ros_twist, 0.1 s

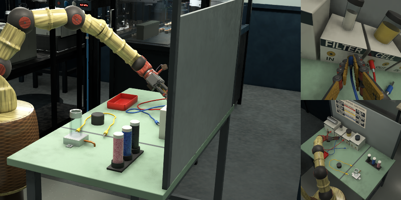R 816 216 67, 68 -48 -55, -33 -87 35, 13. Camera 680 -1843 720, 1 95 -30, 100 1 4

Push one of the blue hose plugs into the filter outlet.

twist: {linear: {x: -0.003, y: -0.001, z: 0.000}, angular: {x: 0.00, y: 0.00, z: 0.00}}
gripper: {position: 0.000}
